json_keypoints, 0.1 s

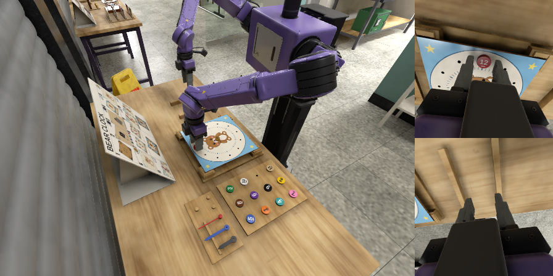R 459 -108 134, 0 1 -100, 17 -99 -1, 40. L 519 229 63, 0 0 -100, 17 -99 0, 37. Base. Camera 636 739 646, -21 -65 -73, -95 32 -2
{"right": {"points": [459.1, -108.3, 253.7, 453.9, -78.0, 133.8, 463.9, -137.2, 133.5]}, "left": {"points": [518.5, 228.4, 182.9, 523.7, 200.4, 62.9, 514.1, 256.7, 62.9]}, "base": [0.0, 0.0, 0.000]}

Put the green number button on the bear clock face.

{"right": {"points": [458.7, -108.4, 253.7, 453.6, -78.1, 133.9, 463.5, -137.2, 133.5]}, "left": {"points": [510.8, 261.1, 201.2, 513.4, 232.4, 81.3, 507.1, 289.2, 81.2]}, "base": [0.2, 0.0, 0.000]}
